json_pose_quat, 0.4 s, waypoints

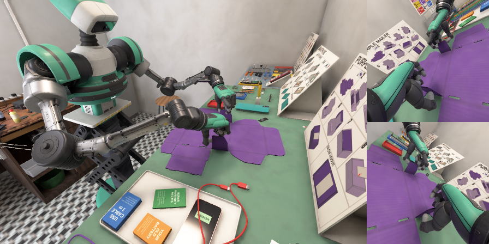R 610 -78 47, 17 23 -96, 55 79 29, 30, tips 16 16 107, 16 78 107, 6 43 74, -10 40 66, -21 39 60. L 607 106 49, 18 -23 -96, -58 76 -29, 30, tips 16 -16 107, 16 -78 107, 6 -43 74, -10 -40 66, -22 -39 60. Base. Camera 696 -570 395, -35 80 -49, 93 36 -8
{"right": {"position": [0.610, -0.078, 0.047], "rotation": [0.047, 0.296, 0.944, 0.138], "gripper": 0.030, "thumb": [0.016, 0.016, 0.107], "index": [0.016, 0.078, 0.107], "middle": [0.006, 0.043, 0.074], "ring": [-0.010, 0.040, 0.066], "little": [-0.021, 0.039, 0.060]}, "left": {"position": [0.607, 0.106, 0.049], "rotation": [0.050, -0.317, 0.937, -0.139], "gripper": 0.030, "thumb": [0.016, -0.016, 0.107], "index": [0.016, -0.078, 0.107], "middle": [0.006, -0.043, 0.074], "ring": [-0.010, -0.040, 0.066], "little": [-0.022, -0.039, 0.060]}, "base": [0.000, 0.000, 0.000]}

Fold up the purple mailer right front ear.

{"right": {"position": [0.520, -0.106, 0.040], "rotation": [0.021, 0.175, 0.979, 0.102], "index": [0.016, 0.078, 0.108], "middle": [0.006, 0.043, 0.075], "little": [-0.021, 0.039, 0.059]}, "left": {"position": [0.517, 0.131, 0.041], "rotation": [0.026, -0.197, 0.975, -0.101], "gripper": 0.029, "index": [0.016, -0.077, 0.108], "middle": [0.006, -0.043, 0.075], "little": [-0.021, -0.039, 0.060]}}
